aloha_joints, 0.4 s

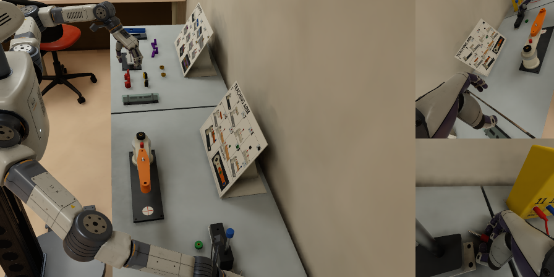R joints 64 47 -95 41 114 -19 20, 703 -481 -3, 21 40 -89, 85 -52 -4, 14, tips 17 27 106, 17 68 108, 6 43 75, -10 40 66, -21 39 59. L joints 88 98 -75 116 107 -66 -18, 421 410 305, 0 0 -100, -82 58 0, 65, tips 15 -7 125, 24 -87 126, 7 -87 126, -10 -41 66, -22 -39 60. Torso joints 730. Base. Camera 430 -1038 1119, 18 73 -65, 98 -20 6
[1.535, 1.713, -1.317, 2.029, 1.863, -1.145, -0.309, 0.67, 0.015, -0.007, 0.125, 0.024, -0.087, 0.126, 0.007, -0.087, 0.126, -0.010, -0.041, 0.066, -0.022, -0.039, 0.060, 1.119, 0.822, -1.659, 0.710, 1.991, -0.338, 0.343, 0.14, 0.017, 0.027, 0.106, 0.017, 0.068, 0.108, 0.006, 0.043, 0.075, -0.010, 0.040, 0.066, -0.021, 0.039, 0.059, 0.730, 0.000, 0.000, 0.000]

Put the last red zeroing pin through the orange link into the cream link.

[1.535, 1.713, -1.317, 2.028, 1.863, -1.145, -0.309, 0.67, 0.015, -0.007, 0.125, 0.024, -0.087, 0.126, 0.007, -0.087, 0.125, -0.010, -0.041, 0.065, -0.021, -0.039, 0.059, 1.118, 0.816, -1.655, 0.701, 1.994, -0.342, 0.337, 0.07, 0.018, 0.032, 0.106, 0.018, 0.063, 0.108, 0.005, 0.043, 0.074, -0.010, 0.040, 0.066, -0.021, 0.040, 0.059, 0.730, 0.000, 0.000, 0.000]
